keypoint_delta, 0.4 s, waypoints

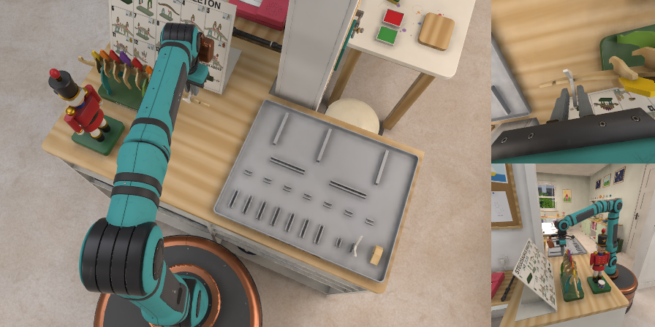R -153 1007 607, 0 100 0, -93 0 38, 16. Base. Camera 1146, 1 94 34, 100 -1 0

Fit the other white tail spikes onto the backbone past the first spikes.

R514453486504501497495501501
